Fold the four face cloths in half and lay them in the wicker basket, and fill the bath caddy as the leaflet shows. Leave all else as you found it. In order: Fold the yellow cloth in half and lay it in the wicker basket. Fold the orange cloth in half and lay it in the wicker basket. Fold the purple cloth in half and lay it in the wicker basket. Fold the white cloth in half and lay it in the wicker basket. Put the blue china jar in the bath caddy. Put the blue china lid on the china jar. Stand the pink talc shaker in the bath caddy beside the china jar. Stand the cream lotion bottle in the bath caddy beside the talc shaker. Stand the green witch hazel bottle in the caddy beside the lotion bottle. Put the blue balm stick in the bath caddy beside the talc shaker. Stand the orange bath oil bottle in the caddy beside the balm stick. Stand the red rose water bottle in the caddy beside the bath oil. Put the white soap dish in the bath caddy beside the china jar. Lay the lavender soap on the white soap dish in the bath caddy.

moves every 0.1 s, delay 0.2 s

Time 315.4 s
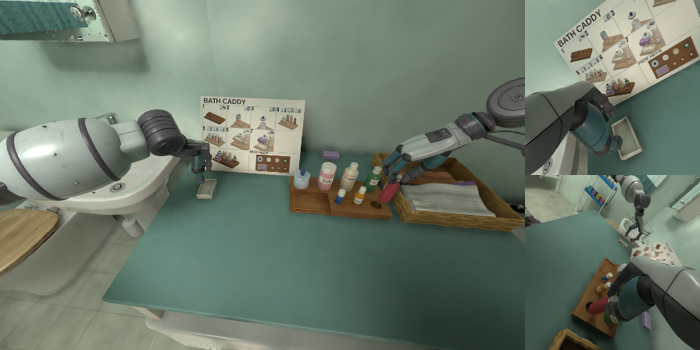C541 R602596351502599515401500511009t522545653i530576654m505572655e675540243 L449614377500600499497499400041t522473653i530412655m505411654e358559277 E494541

R499506501t500510497i499494498m500496498
hold
hold
Rm501496498
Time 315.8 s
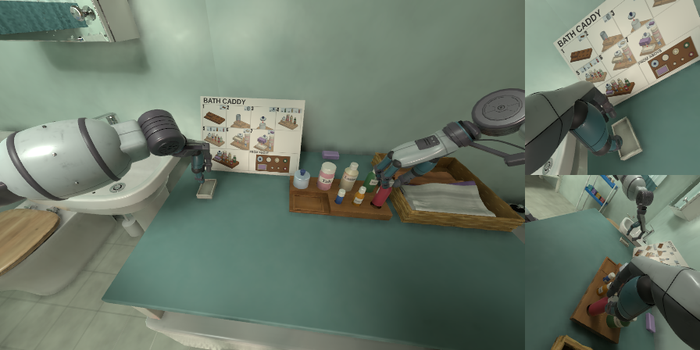C541 R599600352501599515401500511009t522545653i531575654m506572655e674540245 L449614377500600499497499400041t522473653i530412655m505411654e358559277 E494541

hold
hold
R500501499
R500503498
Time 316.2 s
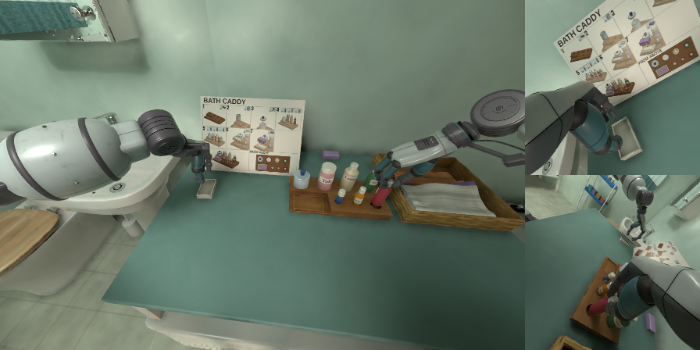C541 R599601352501599515401500511009t522544653i530576654m505573655e674540245 L449614377500600499497499400041t522473653i530412655m505411654e358559277 E494541

R500504498
R501503499
R500503499
R500503500
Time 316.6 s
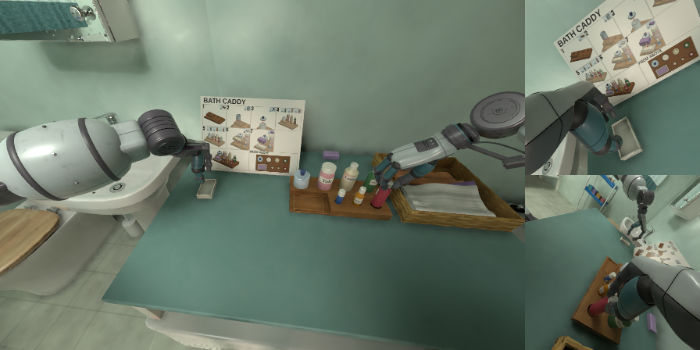C541 R599602351501599515401500511009t522544653i530576654m506573655e674540245 L449614377500600499497499400041t522473653i530412655m505411654e358559277 E494541

R500504500
R500503500
R500503499
R500503500
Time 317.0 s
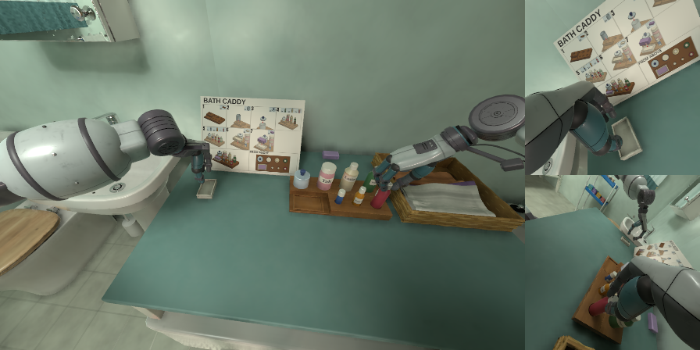C541 R599603351501599515401500511009t522544653i530576654m506573655e674540244 L449614377500600499497499400041t522473653i530412655m505411654e358559277 E494541

R500504500
R500504499
R500505499
R500505500
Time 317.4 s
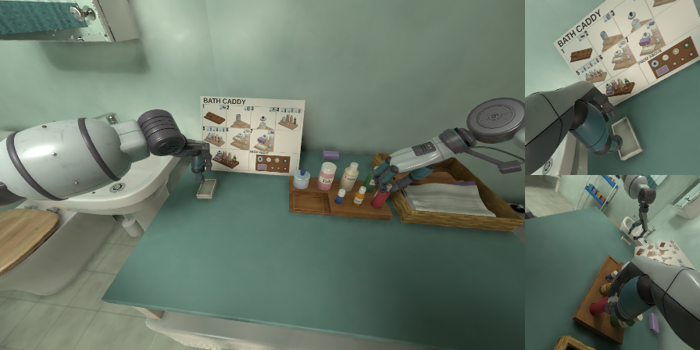C541 R599605351501599515401500511009t522544653i530576654m506573655e674540245 L449614377500600499497499400041t522473653i530412655m505411654e358559277 E494541

R500504500
R500504500
R500503500
R500502500
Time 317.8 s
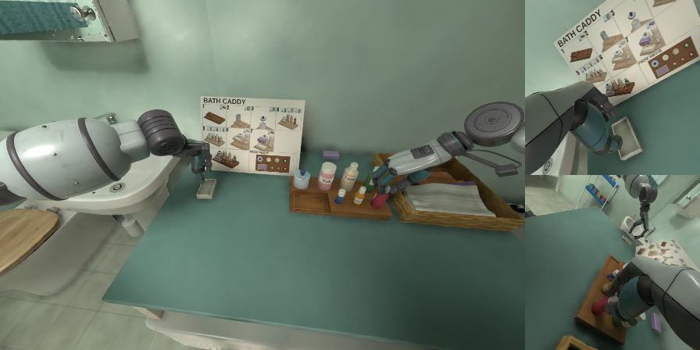C541 R599607351501599515401500511009t522544653i530576654m506573655e674540245 L449614377500600499497499400041t522473653i530412655m505411654e358559277 E494541

R500501500
R500502500
hold
hold
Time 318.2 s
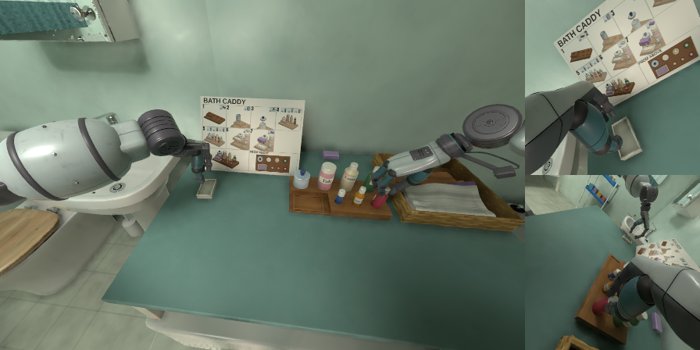C541 R599608351501599515401500511009t522544653i530576654m506573655e674541245 L449614377500600499497499400041t522473653i530412655m505411654e358559277 E494541

R500500500t501508498i500494498m500497499 Lt500501500i499499500m500499500
R500499500t500503499i500498499m500499499 Lt500504500i499495500m500495500
Rt500499500i500501500m500501500 Lt500508500i500492500m500492500
Lt500511500i500490500m500490500
Rt500499500i500501500m500501500 Lt500512500i500489500m500489500
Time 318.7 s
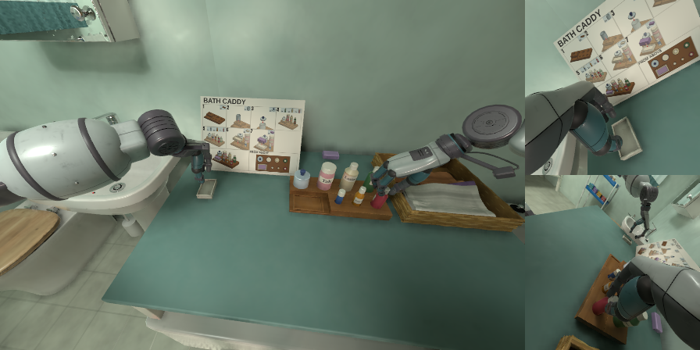C541 R600608351501599515401500511010t522544654i530576654m505573655e674541245 L449614377500600499497499400043t521473653i530410655m505410654e358559277 E494541

R500498500t500499500i500501500m500501500 Lt500512500i500489500m500489500
R500494500t500497500i500503500m500503500 Lt500512500i500489500m500489500
R500489500t500492500i500507500m500508500 Lt500511500i500489500m500489500
R500491500t500490499i500510500m500510499 Lt500511500i500489500m501489500
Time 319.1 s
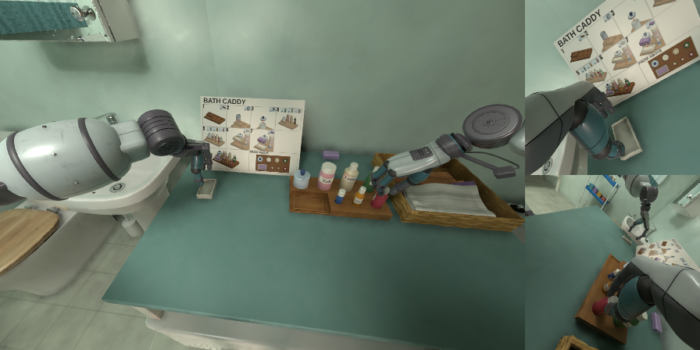C541 R599608351501599515401500511013t522542654i530577654m505574655e674541245 L449614377500600499497499400066t521485653i530399655m505399654e358559277 E494541

Rt500490499i500509500m500509499 Lt500511500i500489500m501489500
Rm500505500 Lt500510500i500490500m500490500
Rt500497500i499501500
Ri499499500 Lt500503500
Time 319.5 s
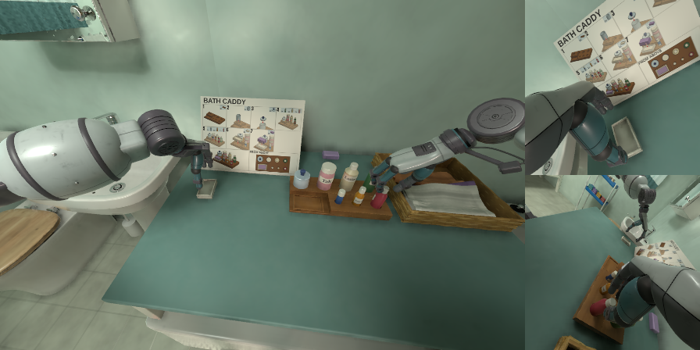C541 R600604351501599515401500511032t521533653i530587655m505584654e674540244 L449614377500600499497499400097t521501653i530383655m506383655e358559277 E494541

R500498499i500497500 Lm500499500
R500494499i500498500
R499489499
R499483498 L500501500
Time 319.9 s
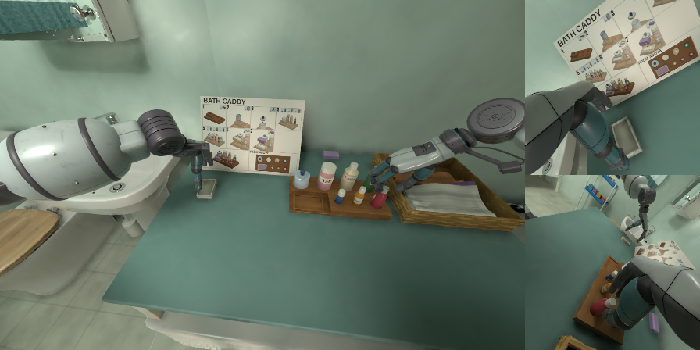C541 R600605351501599515401500511037t521530653i530588654m505586655e674540244 L449614377500600499497499400110t521507653i530377655m506377655e358559277 E494541

R498480499 L501501500500501500500
R499478503 L500502500
R498478510 L500502500
R497478520e495492520 L500504500
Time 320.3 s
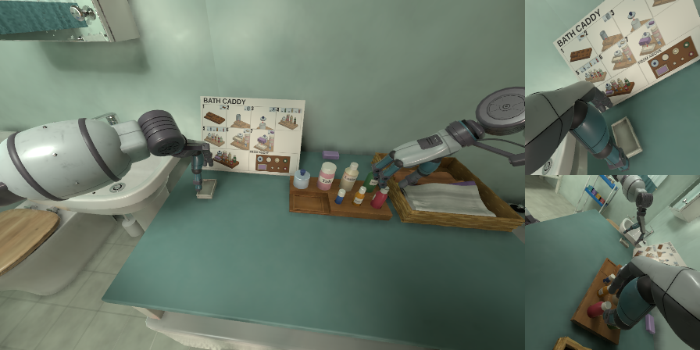C541 R599599350501599516401500511036t521530653i530586654m505586655e674540243 L449614377500600499497499400110t521507653i530377655m506377655e358559277 E494541

R495481529e492489529 L501504500
R494489534500499500500e490489532 L500505500
R492495537 L500504501
R490499540501500499500 L500507499
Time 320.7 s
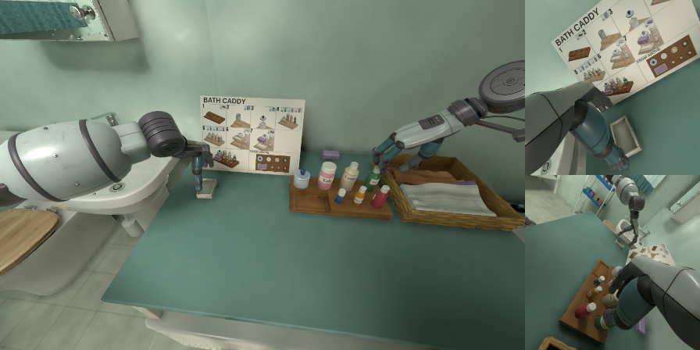C541 R598588358501599515401499511036t521530653i530586654m505586655e672536251 L450615377500600499496499400110t521507653i530377655m506377655e358560277 E494541

R487499544502500499500 L500506499
R485500547 L500506499
R485501549502500500500 L500506499
R486501549 L500506500
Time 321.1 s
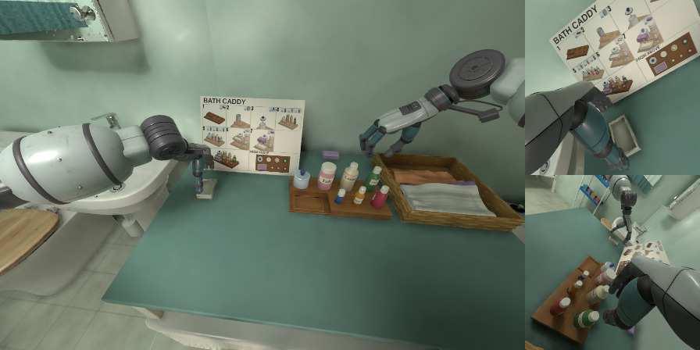C541 R594587375501599516401500510036t521530653i530586654m505586655e666531267 L450618377500600499496499400110t521507653i530377655m506377655e358561277 E494541

R488501546502501499500 L500506500
R490501543503500499500 L500506500
R491504540e477501530 L500506500
R492508537e477506529 L500506500
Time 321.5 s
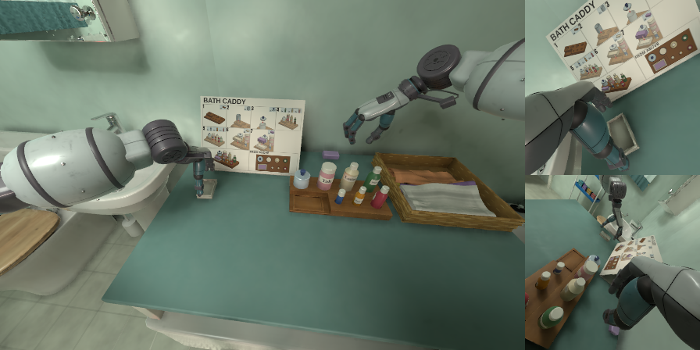C541 R588587395501599517401500510036t521530653i530586654m505586655e655526284 L450620377500600499496499400110t521507653i530377655m506377655e358562277 E494541

R494514536 L500506500
R496519536 L500507500
R497521535 L500506501
R497524530 L500507500
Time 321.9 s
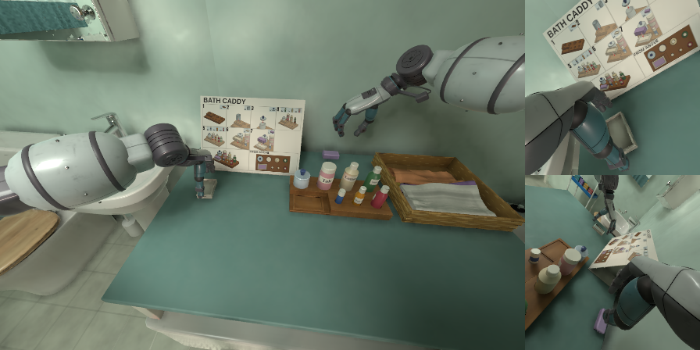C541 R584591411502598518400500510036t521530653i530586654m505586655e644528298 L450622376500600499496499400110t521507653i530377655m506377655e359563277 E494541

R498524525 L500506499e501500500
R499522519 L500505500e500498500
R500520514 L500505500
R500521510 L500506500
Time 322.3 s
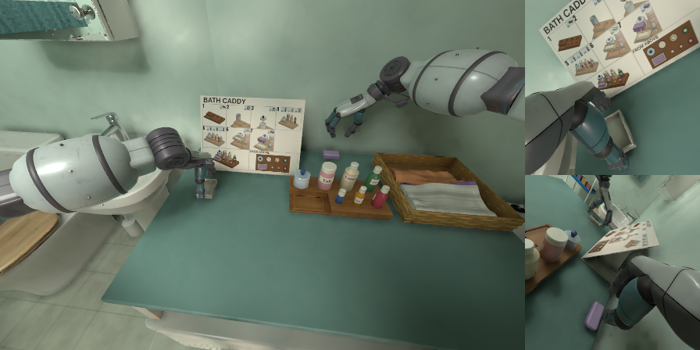C541 R583600424502598518400500510036t521530653i530586654m505586655e633533309 L450625376500600499496499400110t521507653i530377655m506377655e359565276 E494541

R500520508 L500505500
R500521505 L500505500
R499518504 L501504500
R498515502 L501503500
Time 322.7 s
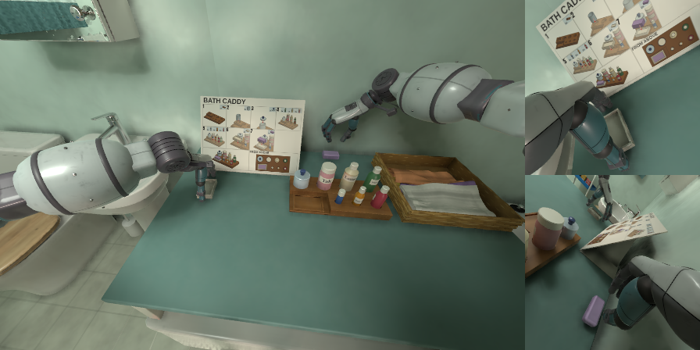C541 R582608429502598519400500510036t521530653i530586654m505586655e628538313 L450627377500600499496499400110t521507653i530377655m506377655e359565277 E494541

R499510501 L500502499
hold
R501501500
hold
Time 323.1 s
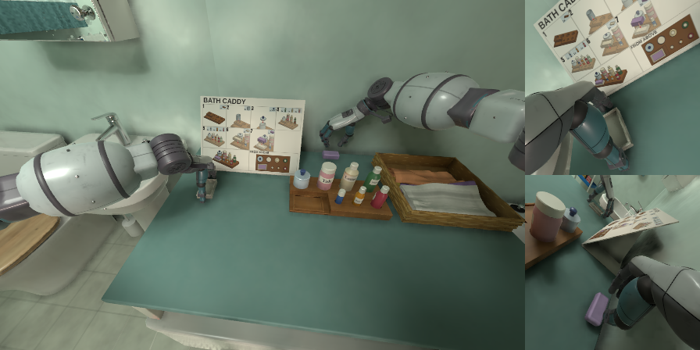C541 R582615431502598519400500510036t521530653i530586654m505586655e626541314 L450629377500600499496499400110t521507653i530377655m506377655e359566277 E494541

R500501500
hold
hold
hold
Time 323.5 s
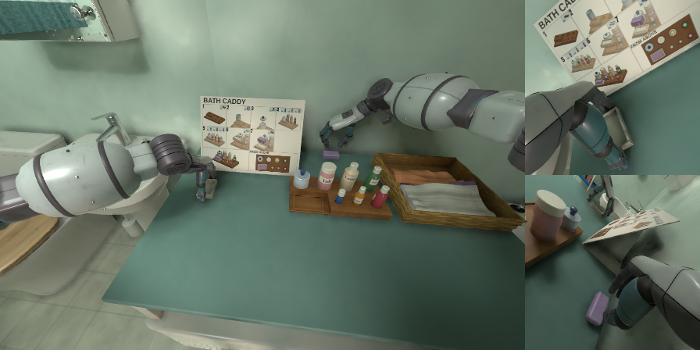C541 R582616431502598519400500510036t521530653i530586654m505586655e626541315 L450629377500600499496499400110t521507653i530377655m506377655e359566277 E494541

R500500500
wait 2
L500501500t500497500i500501500m500502500
L500502500t500495500i500504500m500505500
hold
Lt500496500i500503500m500505500
Lt500496500i500503500m500505500
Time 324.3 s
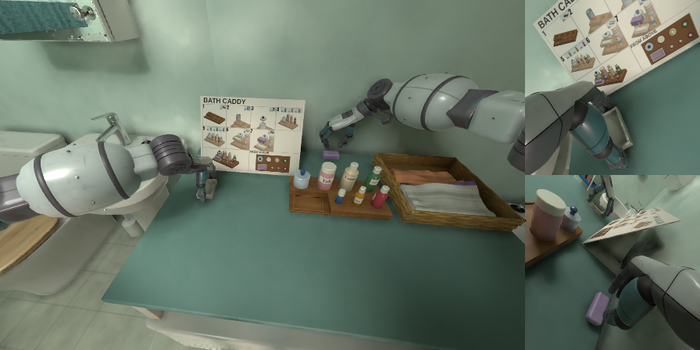C541 R582616431502598519400500510036t521530653i530586654m505586655e626541315 L450630377500600499496499400103t521503653i530379655m506380655e359566277 E494541

Lt500496500m500505500
Lt500496500i500503500m500505500
Lt500496500i500503500m500505500
Lt500496500m500505500
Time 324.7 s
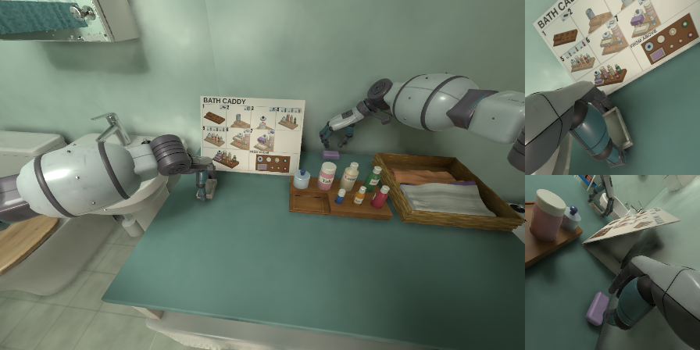C541 R582616431502598519400500510036t521530653i530586654m505586655e626541315 L450630377500600499496499400094t521499653i530383655m506386655e359566277 E494541

Lt500501500i500503500m500505500
Lm500499500
Li500503500m500499500
hold
Li500503500
hold
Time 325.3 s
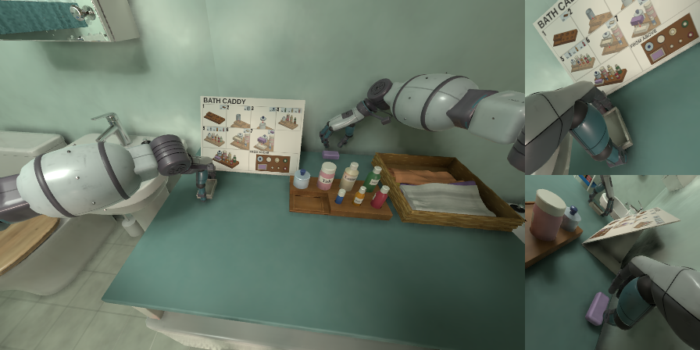C541 R582616431502598519400500510036t521530653i530586654m505586655e626541315 L450630377500600499496499400090t521499653i530388655m506388655e359566276 E494541

Li500503500
Lt500497500i500499500m500501500
Lt500492501i500502500m500503500
Lt500488501i500505500m500504500
Li500507500
Lt500489500i500507500m500505499
hold
hold
Lm500504500
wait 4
L501496500
L502492500
L501487500
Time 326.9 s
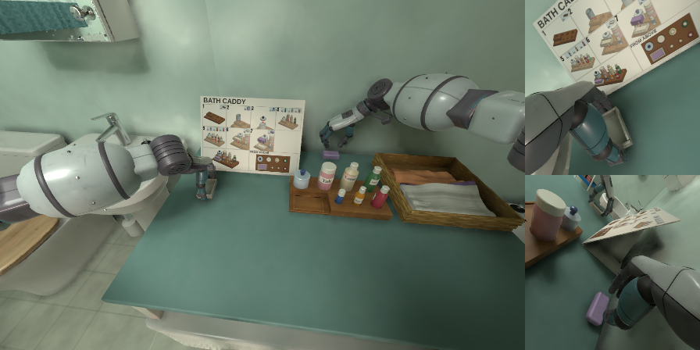C541 R582616431502598519400500510036t521530653i530586654m505586655e626541315 L450630377500600499496499400086t521496653i530390655m506390654e359566276 E494541

R500500500 L499485500
L499484500500501500500
L500487499500503500500
L502490499500508500500
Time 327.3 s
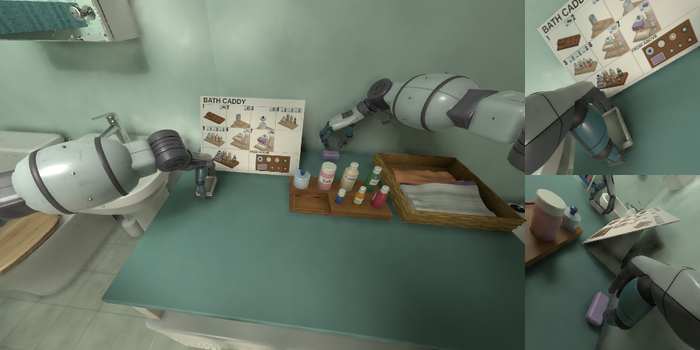C541 R582616431502598519400500510036t521530653i530586654m505586655e626541315 L450626376500600499496499400086t521496653i530390655m506390655e359565277 E494541

L505493498500513500500e497492498
L510494497500515500500e498493499
L514494495500516500500e500494501
L518493494500516500500
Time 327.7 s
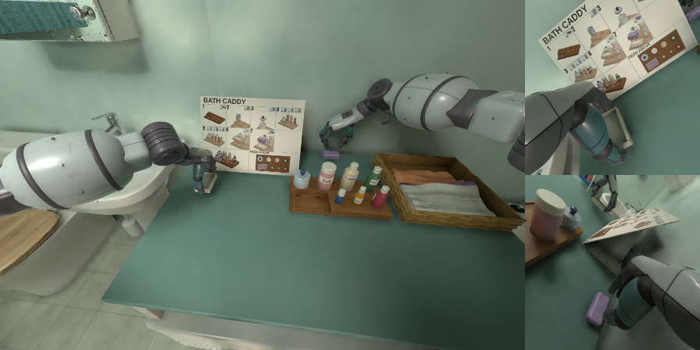C541 R582616431502598519400500510036t521530653i530586654m505586655e626541315 L451621376500600500485500401086t521496653i530390655m506390655e358562276 E494541

L521494494500516500500
L523495493500517500500
L524495492500517499500
L526495492500516499500
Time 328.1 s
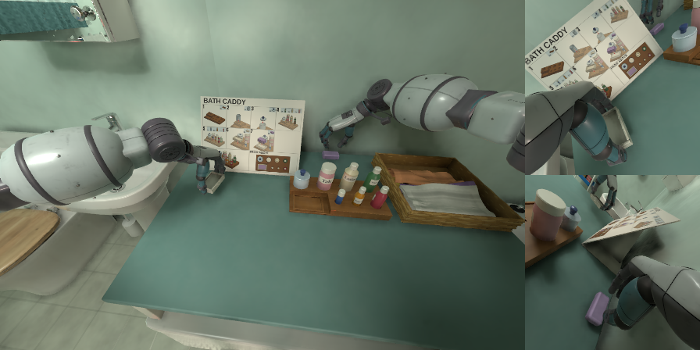C541 R582616431502598519400500510036t521530653i530586654m505586655e626541315 L458619374499600500462500407086t521496653i530390655m506390655e358560277 E494541

L528496493500516500500e509497512
L528497494500516500500e511496514
L527498494500516500500e511498513
L525500492499516499500e511501512
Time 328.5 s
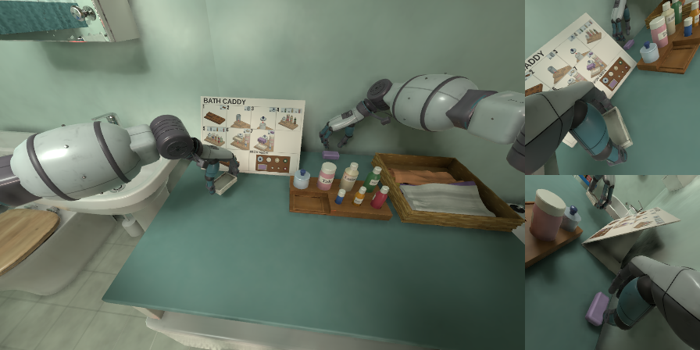C541 R582616431502598519400500510036t521530653i530586654m505586655e626541315 L468617371499600501443500418086t521496653i530390655m506390655e362560281 E494541

L524500492499516499500e510500511
L524500492500516500500
L524499492500516500500
L525499491499516500500
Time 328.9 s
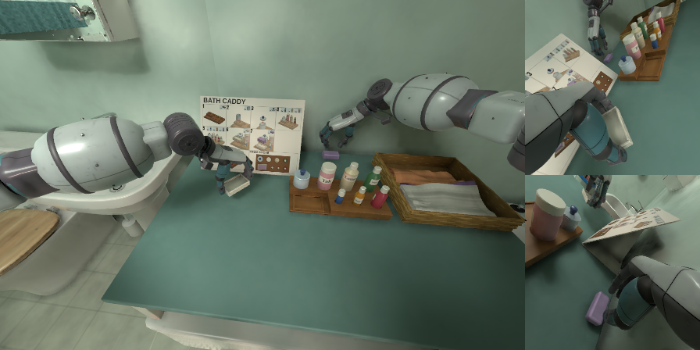C541 R582616431502598519400500510036t521530653i530586654m505586655e626541315 L480617367499600500423500436086t521496653i530390655m506390655e366559287 E494541

L526499492499516500500
L528499491500516500500
L528499491500516499500
L527499491500516499500e519502515
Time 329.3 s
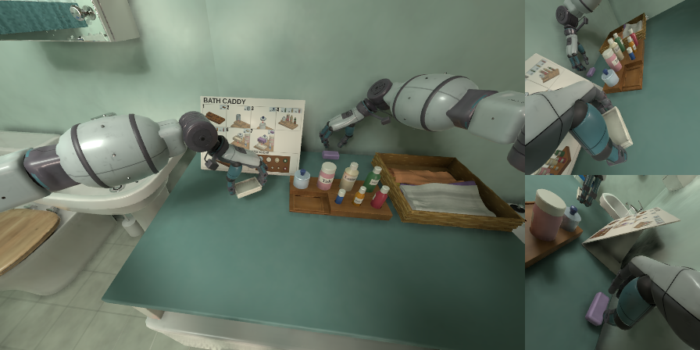C541 R582616431502598519400500510036t521530653i530586654m505586655e626541315 L491616364499600500410499456086t521496653i530390655m506390655e372561292 E494541

L526499491499516500500
L527499492499516500500
L528500493500516500500
L528500495500516500500
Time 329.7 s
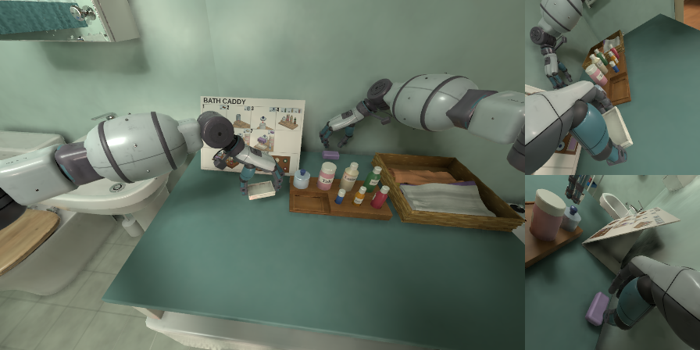C541 R582616431502598519400500510036t521530653i530586654m505586655e626541315 L503616360499600501402500479086t521496653i530390655m506390655e380562299 E494541

L529500496500514500500e527502517
L532500497500509500500e528500517
L534500498500505500500e529500516
R500500500 L536501498500503500500e530501515
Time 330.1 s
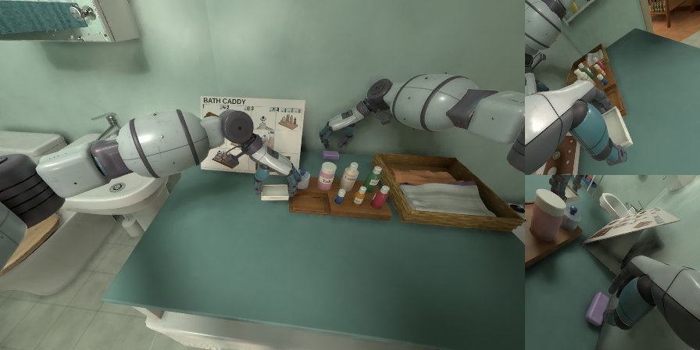C541 R582616431502598519400500510036t521530653i530586654m505586655e626541315 L515616358500600500400500502086t521496653i530390655m506390655e391564306 E494541

L536502498500503500500e530501514
L533503500500502500500
L529503501500502500500
L522504501
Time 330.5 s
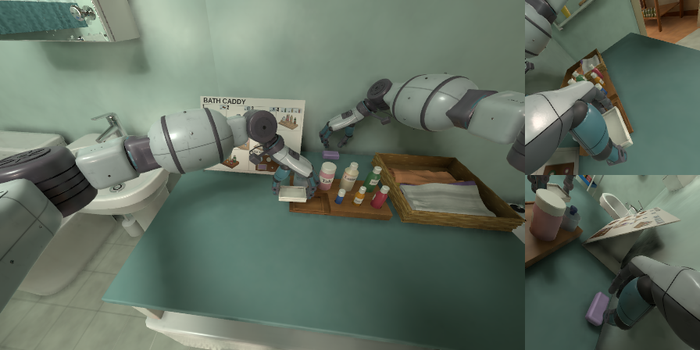C541 R582616431502598519400500510036t521530653i530586654m505586655e626541315 L530617357499600500400499508086t521496653i530390655m506390655e404564313 E494541

L516505501501501499500
L511506502
L509507501
L506506501
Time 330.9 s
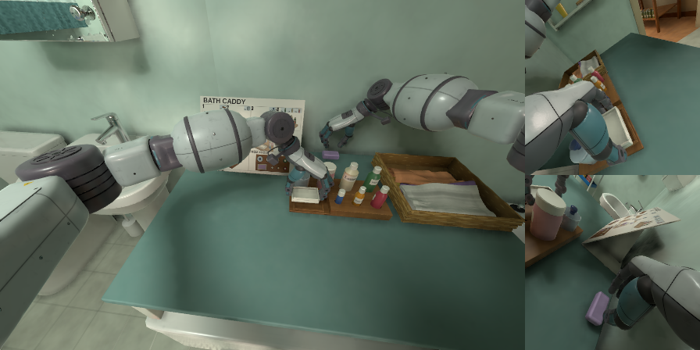C541 R582616431502598519400500510036t521530653i530586654m505586655e626541315 L539619358499600500401499510086t521496653i530390655m506390655e413566316 E494541

L503505501
hold
L500501500
hold
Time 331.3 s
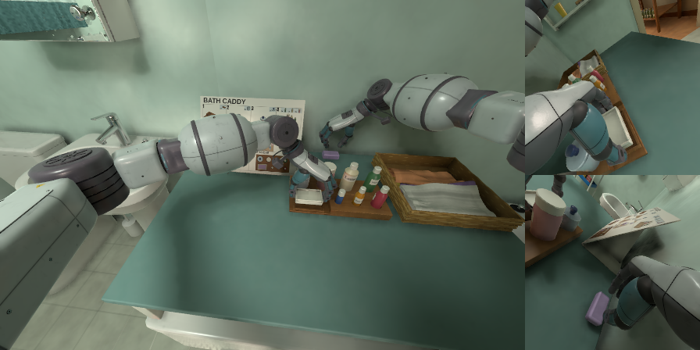C541 R582616431502598519400500510036t521530653i530586654m505586655e626541315 L542622358500600500401500510086t521496653i530390655m506390655e415568316 E494541

hold
L501501499500501500500
L503503498
L503504499e502498501
L501504500
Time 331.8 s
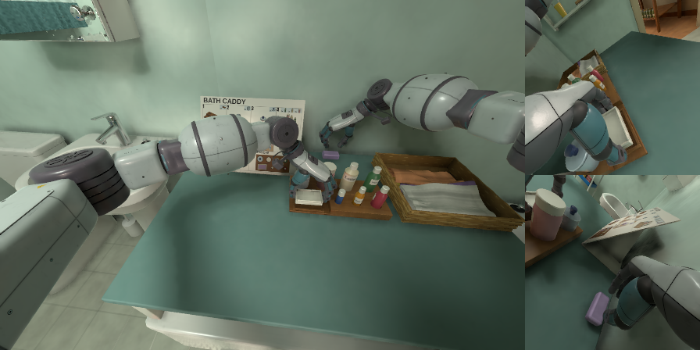C541 R582616431502598519400500510036t521530653i530586654m505586655e626541315 L542622358500600501401500510086t521496653i530390655m506390655e416568316 E494541

L500504500
L499504499
L500504500
L500503500
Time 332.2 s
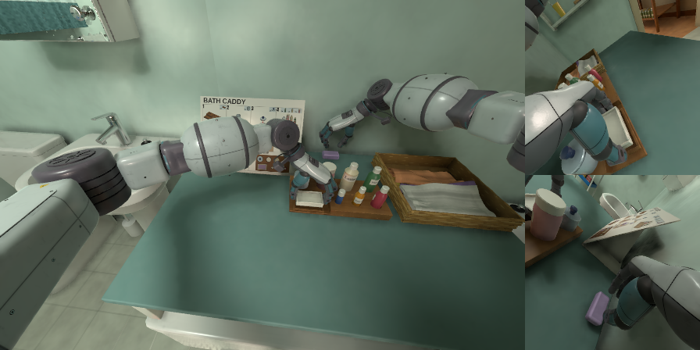C541 R582616431502598519400500510036t521530653i530586654m505586655e626541315 L543624358500600501401500511086t521496653i530390655m506390655e416568316 E494541

hold
L500500500
hold
hold
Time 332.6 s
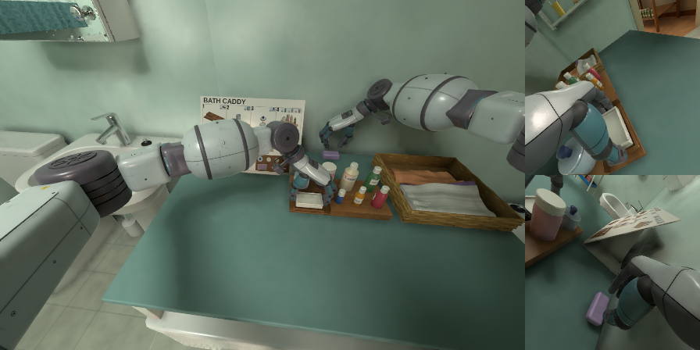C541 R582616431502598519400500510036t521530653i530586654m505586655e626541315 L543626358500600500401500511086t521496653i530390655m506390655e416569316 E494541

L500501499
L500502499
L500502500
L499502500
L499502500
L500502500
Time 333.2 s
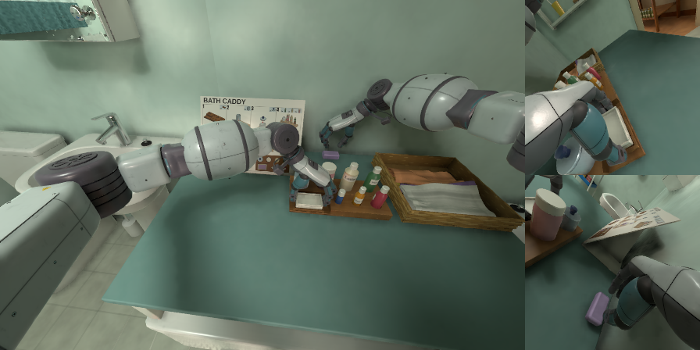C541 R582616431502598519400500510036t521530653i530586654m505586655e626541315 L543626358500600501401500511086t521496653i530390655m506390655e416570316 E494541

L500503500
hold
L500503500
L500504500
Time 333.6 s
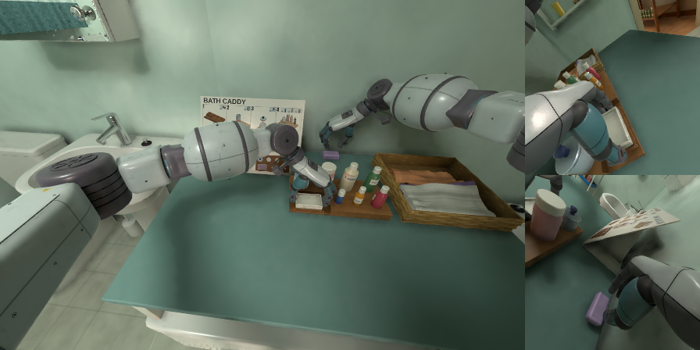C541 R582616431502598519400500510036t521530653i530586654m505586655e626541315 L543627358500600501401500511085t521496653i530390655m506390654e416570316 E494541

hold
hold
Rt500496500i500504500m500504500 L500503501t501495500i500503500m500502500
Rt500493500i500507500m500507500 L499502501t500501500i500501500m500501500
Rt500490500i500510500m500510500 L499501501i500499500m500499500
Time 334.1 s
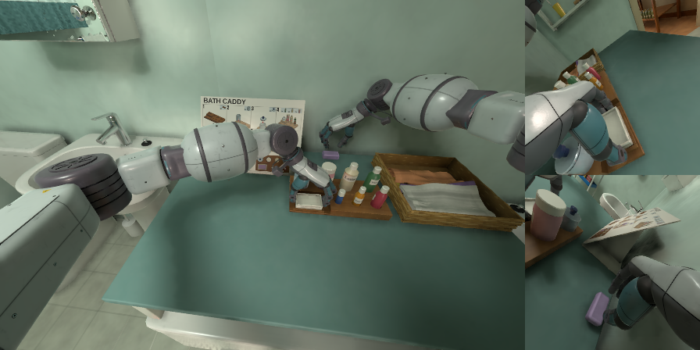C541 R582616431502598519400500510036t521530653i530586654m505586655e626541315 L543627358501600501401501511085t521496653i530390655m506390654e416571316 E494541

Rt500489500i500511500m501511500 Li500499500
Rt500488500i500511500m501511500 Lt500500501i500498500m500499500
Rt500488500i500511500m500512500 Lt500501500m500498500
Rt500488500i500511500m500511500 L500499500t500504500i500496500m500495500
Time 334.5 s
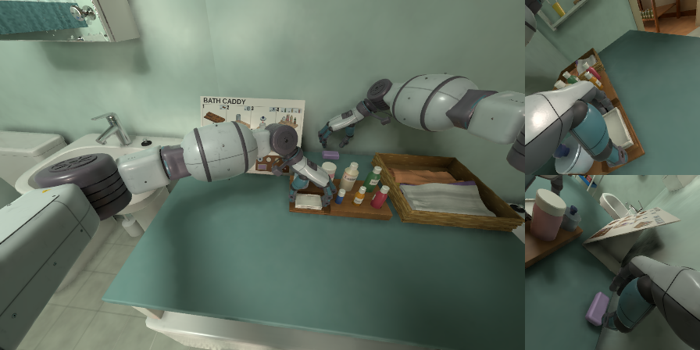C541 R582616431502598519400500510055t521520653i530596655m505596655e626541315 L543627358501600501401501511089t521498653i530389655m506389654e416571316 E494541

Rt500488500i500511500m500512500 L500497500t500503500i500497500
Rt500489500i500511500m500510500 L500496500500500501500t500501500m499496501
Ri500507500 L500495500m499497501
L500490499i500499500
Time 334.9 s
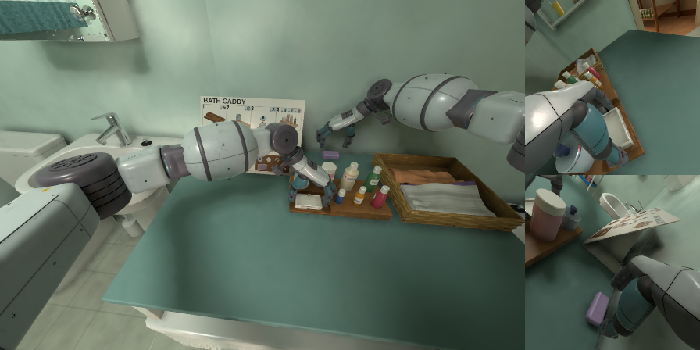C541 R582616431502598519400500510084t521506653i530610655m506610655e626541315 L543627358500600501401500511095t521501653i530386655m506386654e416570316 E494541

L500486499
L499484499i500499500m501500500
L499486499i500499500e499490502
L499491499
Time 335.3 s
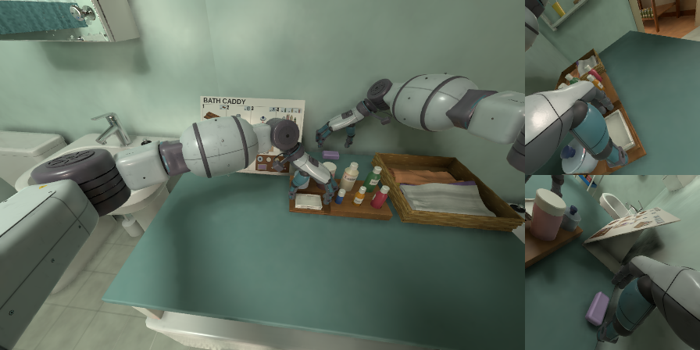C541 R582616431502598519400500510098t521498653i530617655m506617655e626541315 L543623358499600501401499511096t521500654i530385655m505383655e416568316 E494541

L500497500
hold
L500500500
L500499500
